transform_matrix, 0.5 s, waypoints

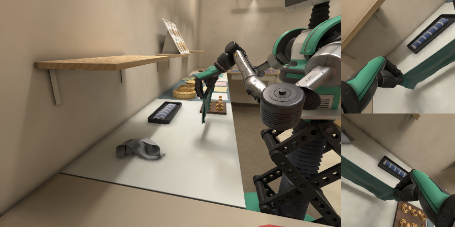R 433 -134 207, 6 0 -100, 100 -5 6, 0, tips 14 39 126, 19 52 126, 3 50 126, -12 47 122, -27 49 109. L 449 85 206, 7 0 -100, -99 12 -7, 0, tips 15 -38 126, 22 -52 126, 5 -50 127, -13 -47 122, -28 -49 109. Base. Camera 377 911 406, 24 -91 -33, -97 -26 0
right matrix: 0.053 0.997 0.060 0.433 0.999 -0.053 0.000 -0.134 0.003 0.060 -0.998 0.207; gripper: 0.000; thumb: 0.014 0.039 0.126; index: 0.019 0.052 0.126; middle: 0.003 0.050 0.126; ring: -0.012 0.047 0.122; little: -0.027 0.049 0.109
left matrix: -0.117 -0.991 0.068 0.449 -0.993 0.117 0.000 0.085 -0.008 -0.068 -0.998 0.206; gripper: 0.000; thumb: 0.015 -0.038 0.126; index: 0.022 -0.052 0.126; middle: 0.005 -0.050 0.127; ring: -0.013 -0.047 0.122; little: -0.028 -0.049 0.109
base: 0.000 0.000 0.000

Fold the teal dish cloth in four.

right matrix: 0.052 0.997 0.063 0.431 0.999 -0.052 -0.004 -0.119 -0.001 0.063 -0.998 0.188; thumb: 0.017 0.063 0.116; index: 0.019 0.037 0.120; middle: 0.004 0.043 0.122
left matrix: -0.118 -0.991 0.069 0.450 -0.993 0.118 -0.004 0.103 -0.004 -0.069 -0.998 0.185; thumb: 0.017 -0.064 0.116; index: 0.020 -0.040 0.121; middle: 0.005 -0.041 0.123
